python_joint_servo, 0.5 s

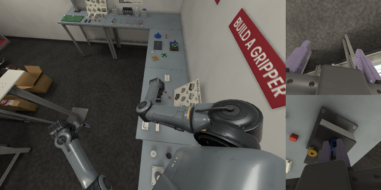R joints 47 -16 92 81 57 -38 58, 367 -485 974, 7 -11 -99, 33 94 -8, 15. L joints 28 -4 -7 71 0 -99 7, 587 173 1117, 0 0 -100, 0 -100 0, 94. Torso joints 738. Base. Camera 200 -49 1851, 29 -35 -89, -77 -64 0
right.servo_j([0.814, -0.277, 1.599, 1.405, 0.996, -0.657, 1.014])
right.gripper.move(0.015)
left.servo_j([0.497, -0.063, -0.117, 1.231, 0.004, -1.732, 0.129])
left.gripper.move(0.094)
torso.move(0.738)
base.move(0.000, 0.000, 0.000)

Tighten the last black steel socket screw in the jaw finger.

right.servo_j([0.614, -0.283, 1.302, 1.403, 1.070, -0.842, 0.217])
